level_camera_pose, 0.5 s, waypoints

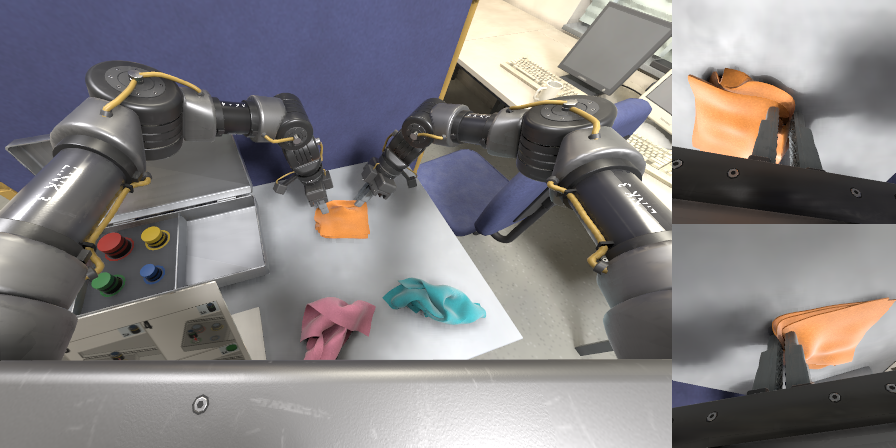R 66 579 468, -52 84 -17, 17 -9 -98, 5. L -35 581 448, 22 98 -4, -17 8 98, 13. Base. Head 0 56. Camera 599, 0 83 56, 100 0 0
R517645367448584483517491402005 L491645362522598496483508598013 B500500500 E500500

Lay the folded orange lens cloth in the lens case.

R517644366448584483517491402000 L491645361522598496483508598008
